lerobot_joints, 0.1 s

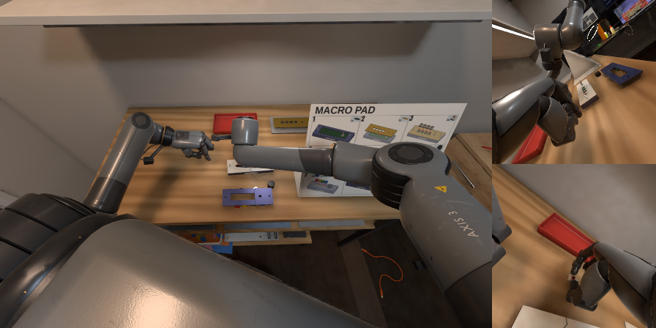R joints 78 6 -97 75 37 -59 91, 550 212 26, 2 1 -100, 96 29 2, 3, tips 17 31 108, 25 57 109, 6 45 64, -14 43 56. L joints -14 31 18 115 91 -79 -63, 435 302 51, 19 -36 -91, -43 81 -41, 0, tips 23 -43 81, 23 -47 124, 6 -44 75, -13 -41 67. Torso joints 633. Head 22 56. Camera 116 27 595, 52 21 -83, 37 -93 0
{"right_j1.pos": 77.6, "right_j2.pos": 6.4, "right_j3.pos": -96.8, "right_j4.pos": 75.4, "right_j5.pos": 37.3, "right_j6.pos": -59.1, "right_j7.pos": 91.2, "right_grip.pos": 3, "right_thumb_x.pos": 17.3, "right_thumb_y.pos": 31.3, "right_thumb_z.pos": 108.0, "right_index_x.pos": 24.8, "right_index_y.pos": 56.7, "right_index_z.pos": 109.1, "right_middle_x.pos": 5.6, "right_middle_y.pos": 44.9, "right_middle_z.pos": 63.6, "right_ring_x.pos": -13.6, "right_ring_y.pos": 43.1, "right_ring_z.pos": 56.5, "left_j1.pos": -13.8, "left_j2.pos": 31.3, "left_j3.pos": 18.0, "left_j4.pos": 115.1, "left_j5.pos": 90.6, "left_j6.pos": -79.5, "left_j7.pos": -63.3, "left_grip.pos": 0, "left_thumb_x.pos": 23.1, "left_thumb_y.pos": -43.4, "left_thumb_z.pos": 80.7, "left_index_x.pos": 23.5, "left_index_y.pos": -47.0, "left_index_z.pos": 123.7, "left_middle_x.pos": 5.6, "left_middle_y.pos": -44.0, "left_middle_z.pos": 74.6, "left_ring_x.pos": -13.1, "left_ring_y.pos": -40.6, "left_ring_z.pos": 66.9, "t1.pos": 632.7, "pan.pos": 21.9, "tilt.pos": 56.0}

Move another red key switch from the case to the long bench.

{"right_j1.pos": 76.6, "right_j2.pos": 4.6, "right_j3.pos": -97.5, "right_j4.pos": 71.9, "right_j5.pos": 36.6, "right_j6.pos": -57.3, "right_j7.pos": 90.9, "right_grip.pos": 0, "right_thumb_x.pos": 18.7, "right_thumb_y.pos": 36.6, "right_thumb_z.pos": 105.8, "right_index_x.pos": 24.8, "right_index_y.pos": 51.1, "right_index_z.pos": 106.4, "right_middle_x.pos": 5.6, "right_middle_y.pos": 45.0, "right_middle_z.pos": 63.5, "right_ring_x.pos": -13.5, "right_ring_y.pos": 43.2, "right_ring_z.pos": 56.5, "left_j1.pos": -13.8, "left_j2.pos": 31.3, "left_j3.pos": 17.9, "left_j4.pos": 115.1, "left_j5.pos": 90.6, "left_j6.pos": -79.5, "left_j7.pos": -63.3, "left_grip.pos": 0, "left_thumb_x.pos": 23.4, "left_thumb_y.pos": -43.8, "left_thumb_z.pos": 80.6, "left_index_x.pos": 23.4, "left_index_y.pos": -47.7, "left_index_z.pos": 123.6, "left_middle_x.pos": 5.6, "left_middle_y.pos": -43.6, "left_middle_z.pos": 75.2, "left_ring_x.pos": -13.2, "left_ring_y.pos": -40.6, "left_ring_z.pos": 66.8, "t1.pos": 632.7, "pan.pos": 21.9, "tilt.pos": 56.0}
